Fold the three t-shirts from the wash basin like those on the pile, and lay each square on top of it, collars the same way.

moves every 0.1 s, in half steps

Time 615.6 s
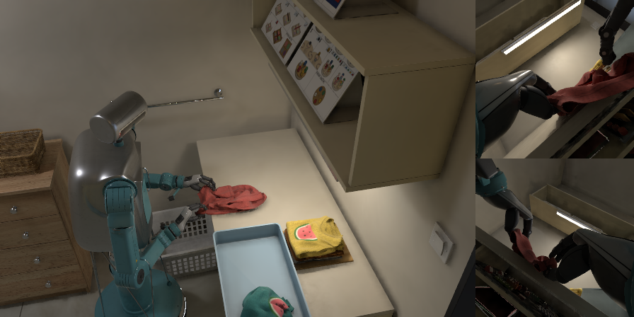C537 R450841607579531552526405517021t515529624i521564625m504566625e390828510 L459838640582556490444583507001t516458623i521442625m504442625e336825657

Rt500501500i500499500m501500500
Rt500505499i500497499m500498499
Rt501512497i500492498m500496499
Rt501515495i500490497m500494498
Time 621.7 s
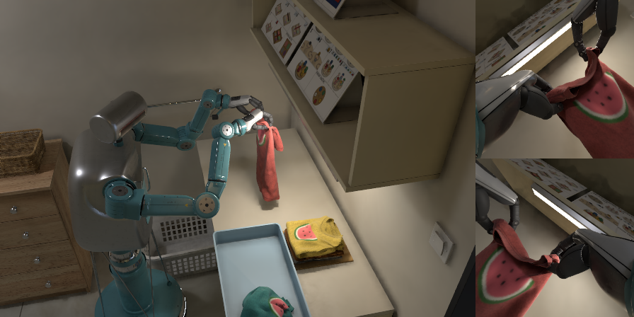C537 R523735618561569539558428538000t516540623i521555625m504555624e464766535 L516743651572569492431572508001t516458623i521442625m504442625e429787677

R552482511513500480500 L553480513497500475500
R538486508511500485500 L541484510497500482500
R518494501505500491500 L519492503498500490500
Rm500497499
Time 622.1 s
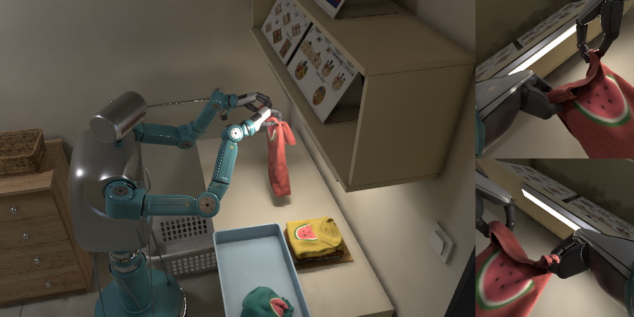C537 R532732620568557545548418531000t516540623i521555625m504555624e464768537 L526739653581558491443582507001t516458623i521442625m504442625e430787677

R498500501 L498500501
hold
hold
R500500500
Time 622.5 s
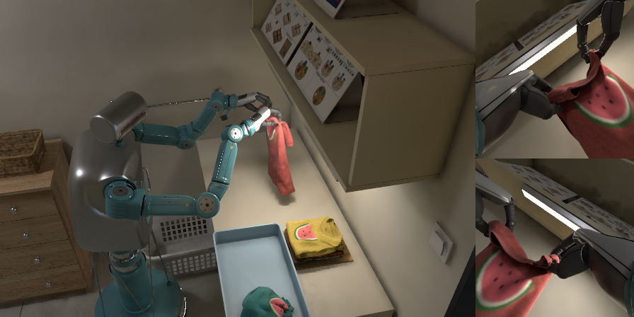C537 R532732620569557545548418531000t516540623i521555625m504555624e464768537 L525739653581557490443582507001t516458623i521442625m504442625e430787677

hold
hold
hold
hold
